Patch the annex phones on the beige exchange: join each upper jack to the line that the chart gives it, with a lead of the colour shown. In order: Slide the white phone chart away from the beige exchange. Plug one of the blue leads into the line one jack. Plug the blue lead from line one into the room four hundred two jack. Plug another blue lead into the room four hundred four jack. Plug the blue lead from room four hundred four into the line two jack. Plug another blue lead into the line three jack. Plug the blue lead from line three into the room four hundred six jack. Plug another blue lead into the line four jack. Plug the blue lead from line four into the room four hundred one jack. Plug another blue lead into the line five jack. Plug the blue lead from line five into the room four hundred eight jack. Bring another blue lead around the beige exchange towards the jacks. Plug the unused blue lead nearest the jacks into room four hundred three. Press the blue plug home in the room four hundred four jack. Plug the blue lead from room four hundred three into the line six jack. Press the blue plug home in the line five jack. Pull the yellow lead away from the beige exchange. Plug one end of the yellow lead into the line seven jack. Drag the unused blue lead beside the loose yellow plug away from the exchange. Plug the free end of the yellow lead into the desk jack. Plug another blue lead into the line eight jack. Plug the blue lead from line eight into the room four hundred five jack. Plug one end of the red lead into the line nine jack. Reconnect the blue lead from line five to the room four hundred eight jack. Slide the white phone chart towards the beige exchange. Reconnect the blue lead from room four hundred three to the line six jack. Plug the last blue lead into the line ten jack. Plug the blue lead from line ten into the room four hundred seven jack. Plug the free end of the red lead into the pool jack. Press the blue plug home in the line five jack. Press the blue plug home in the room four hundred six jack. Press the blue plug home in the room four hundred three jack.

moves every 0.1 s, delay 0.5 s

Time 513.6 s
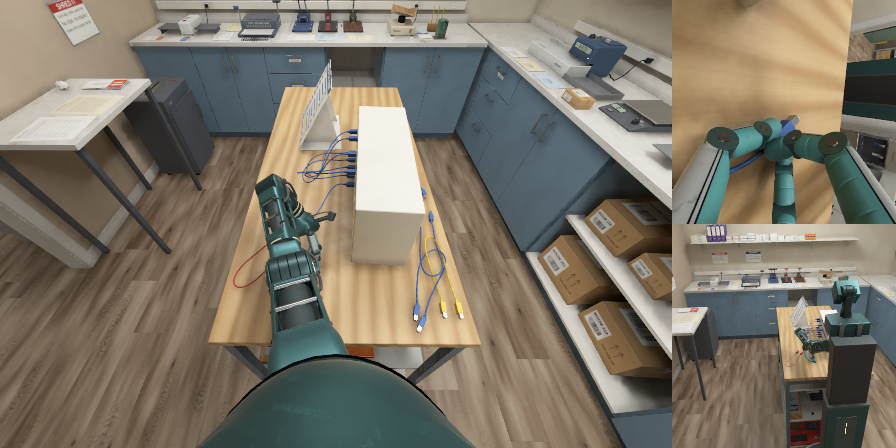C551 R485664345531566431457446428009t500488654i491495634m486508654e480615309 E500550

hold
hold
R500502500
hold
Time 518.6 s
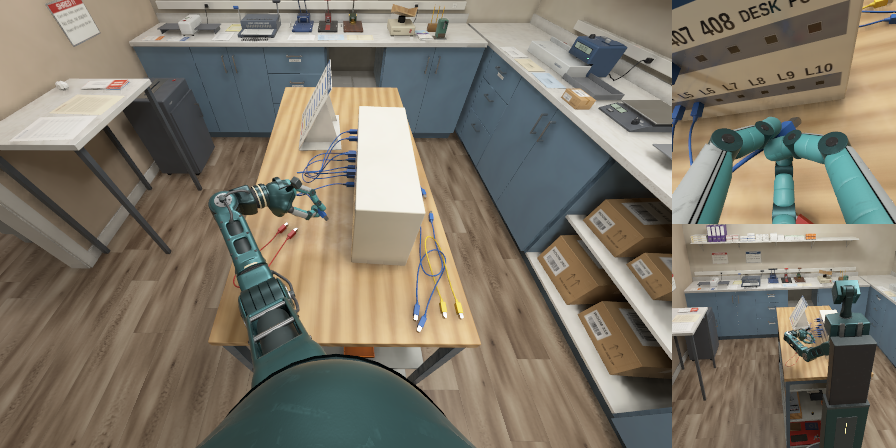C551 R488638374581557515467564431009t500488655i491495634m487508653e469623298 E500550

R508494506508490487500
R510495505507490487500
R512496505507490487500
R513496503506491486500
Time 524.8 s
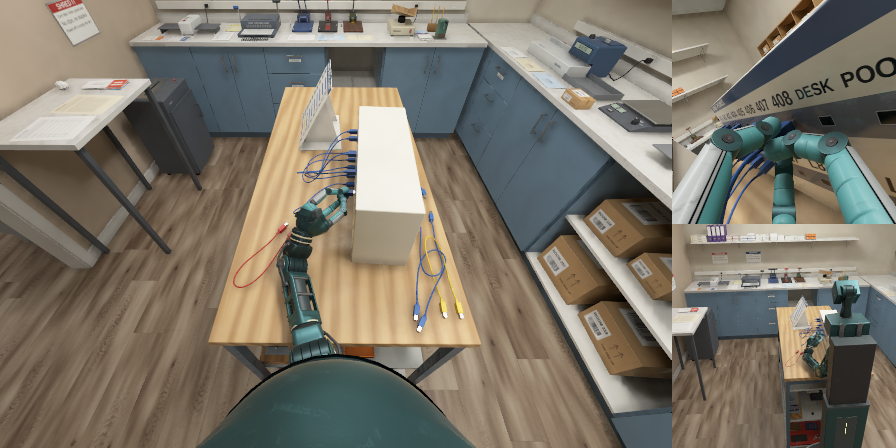C551 R507631382574483565545584471009t500488655i491495634m487508652e492644277 E500550

Rt500507499
hold
hold
hold
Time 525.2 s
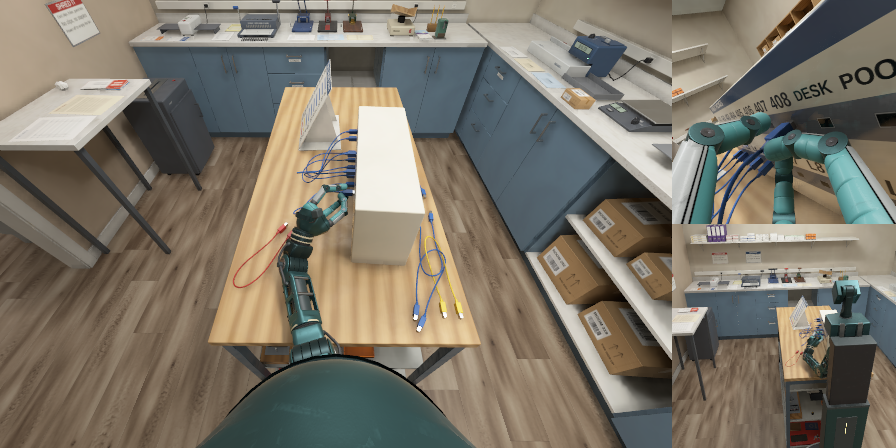C551 R507631382574483565545584471023t500477654i491495634m477513651e491644277 E500550

R497500500498500500500
R494500501495501501500
R492499502489503502500
R492497503484504502500
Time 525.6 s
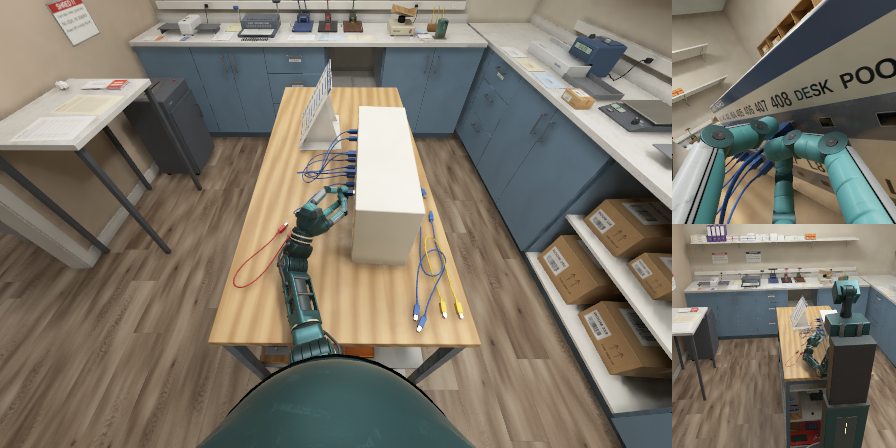C551 R507631382574483565545584471017t500485653i491495634m478513652e491644277 E500550

R492497503481504502500
R494497503482504502500
R496498502488502501500
hold
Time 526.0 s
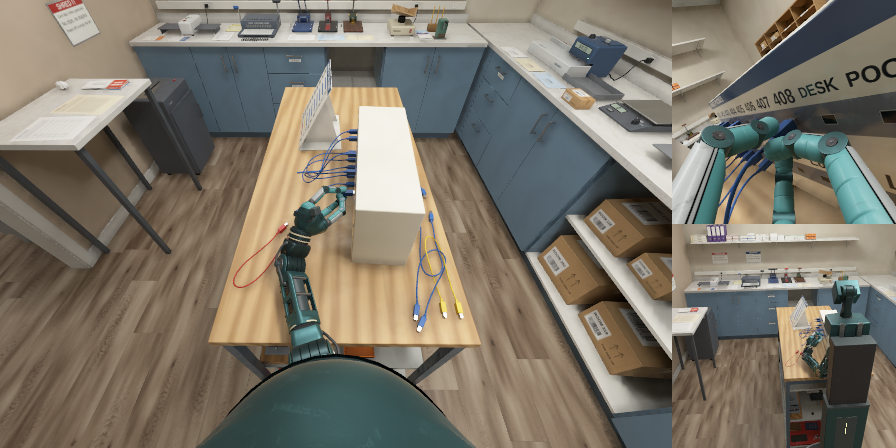C551 R506631382575487565544583466017t500485653i491495634m478513652e491644277 E500550

hold
hold
hold
hold
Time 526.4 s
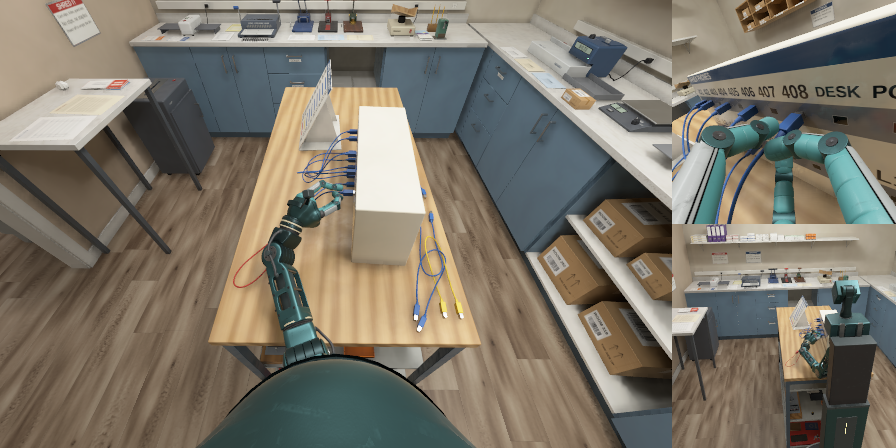C551 R503630383579504561539573444017t500485653i491495634m478513652e489644277 E500550

hold
hold
hold
hold
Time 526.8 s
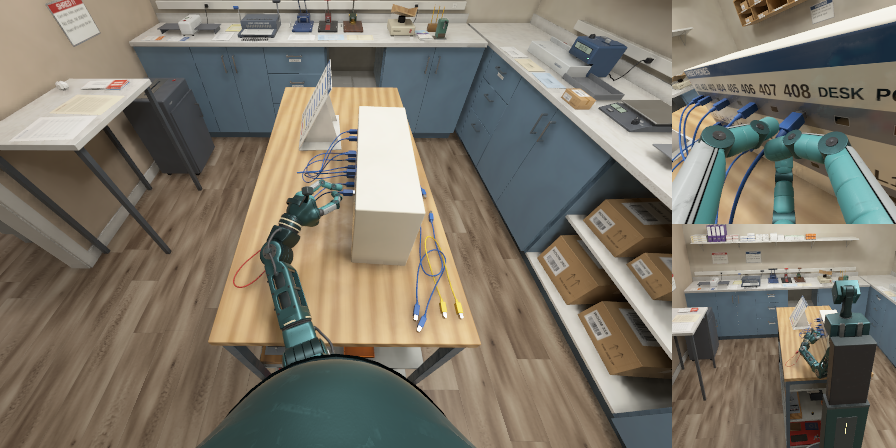C551 R503630383579505561539572443017t500485653i491495634m478513652e489644277 E500550

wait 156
Rt500506500m505497501
Rm511493499
Rm512493498
Rm514492496
Rt500503499m514492495
Rt500504498m515492493
Rt500506497
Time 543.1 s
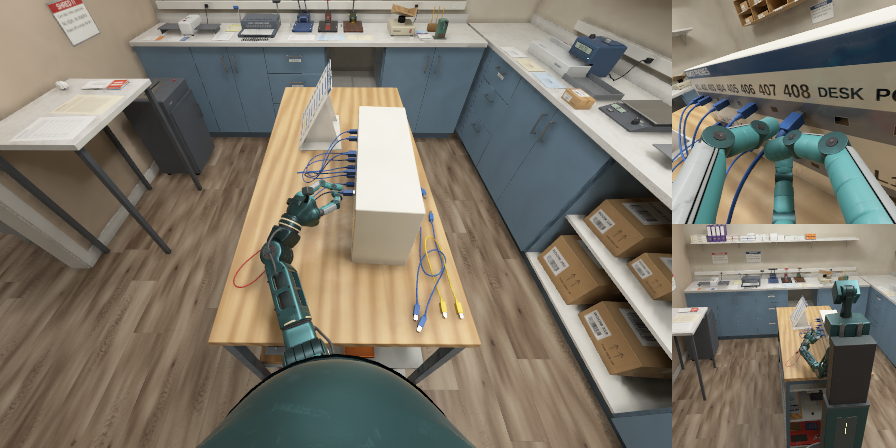C551 R503630383579505561539572443016t500487653i491495634m479512653e489644277 E500550

Rt500508495
Rt500509494
Rt500511493
Rt500512493
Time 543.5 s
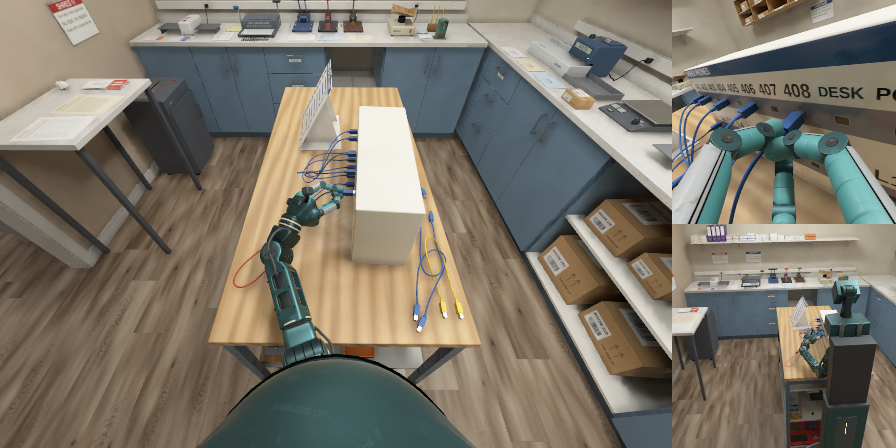C551 R503631383579505561539572443005t500490654i491495634m490506652e489644276 E500550

hold
hold
R503500500
R505500500
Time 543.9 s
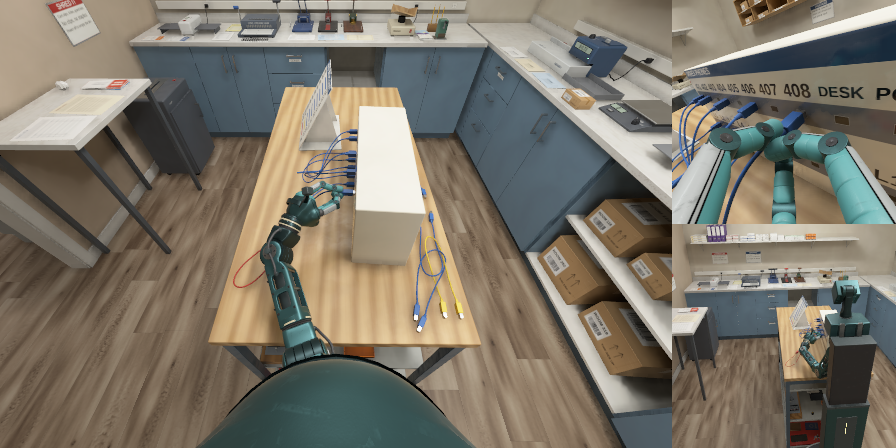C551 R503631383579505561539572443004t500490653i491495634m491505652e489644276 E500550

R506500500
R508500499
R510500499
R511500499
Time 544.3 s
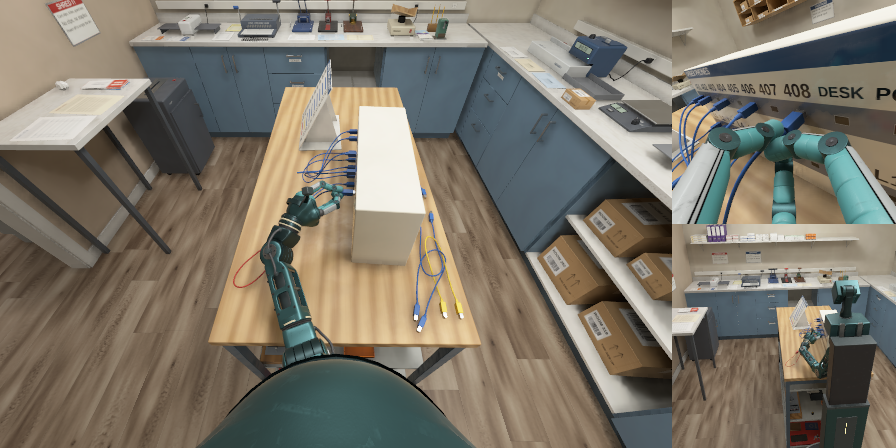C551 R503630383579505561539572443004t500490652i491495634m491505652e489644277 E500550

R511500499
R510500498t500501501
R509500499t500502501
Rt500504500
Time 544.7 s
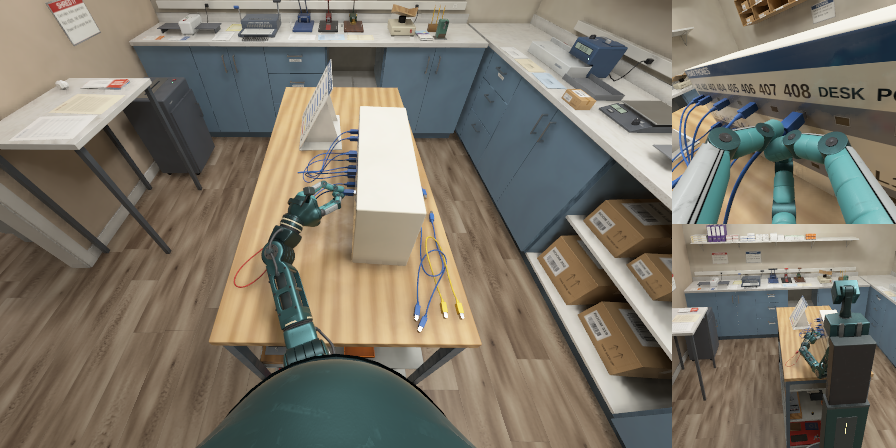C551 R504631383579505562540572443004t500490652i491495634m491505652e490644276 E500550

Rt500508498
Rt500511495
Rt500514493
hold
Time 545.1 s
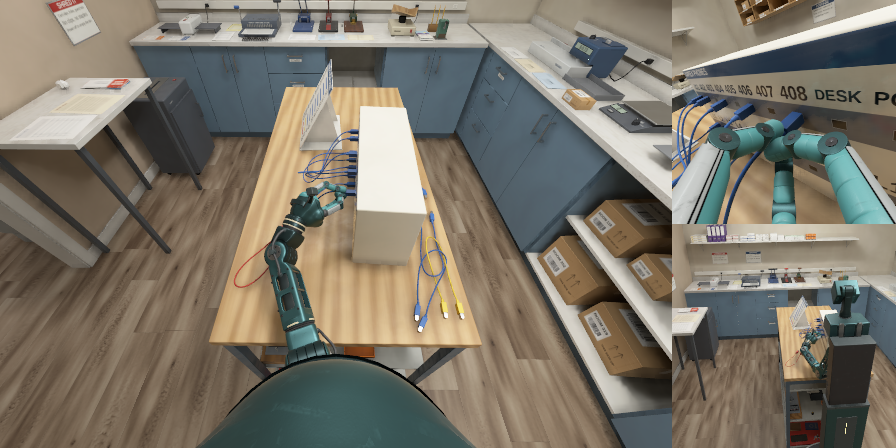C551 R506631383578505562540572443005t500490653i491495634m491505652e491645275 E500550

hold
hold
R508499501
hold
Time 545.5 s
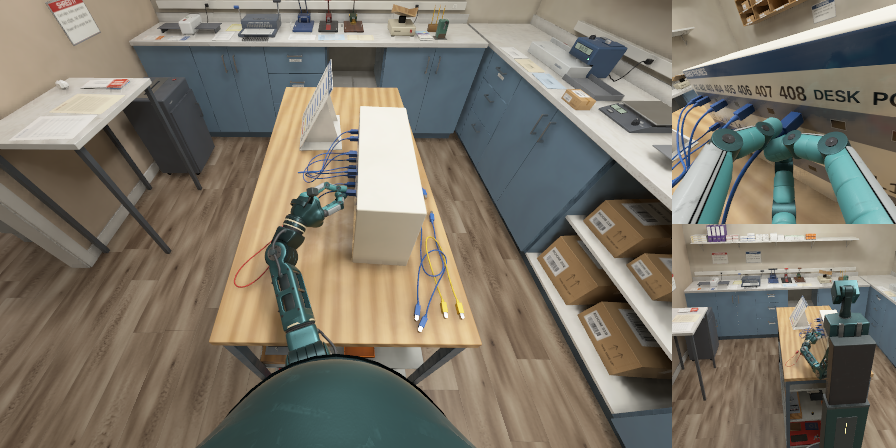C551 R506631383578505562540572443005t500489655i491495634m491505652e491645275 E500550

R509498501
R509499500
R510499500
hold
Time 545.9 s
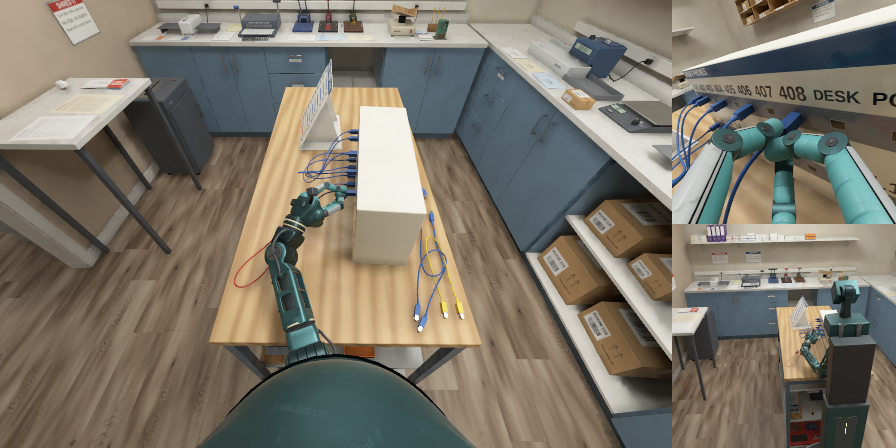C551 R506631383578505562540572443005t500490654i491495634m491505652e491645275 E500550

hold
hold
hold
R507500501
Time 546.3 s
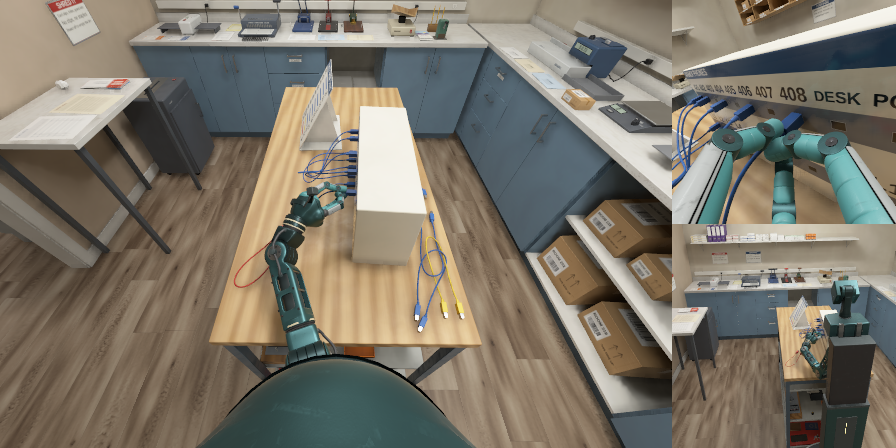C551 R506630383578506562540572443005t500490654i491495634m490506652e491645275 E500550

R504500502
R501500502
R499500502
R499500502
hold
R499500501
hold
